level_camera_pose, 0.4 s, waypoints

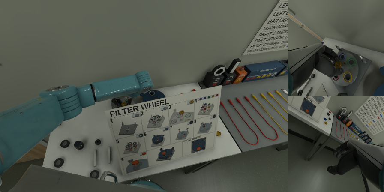R 475 531 -67, 0 100 0, 18 0 98, 44, tips 15 17 124, 24 76 126, 7 77 125. L -106 566 389, -1 100 0, 99 1 -15, 28, tips 15 -25 124, 24 -69 126, 6 -68 125. Base. Head 10 52. Camera 617, 0 79 61, 100 0 0
R619633233500600500518500598044t500500500i500500500m500500500 L474642347499600500599501485028t500500500i500500500m500500500 B500500500 E500500

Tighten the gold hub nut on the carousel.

Rt500501500 L474642347499600500598501482020t500495500i500506500m500505500
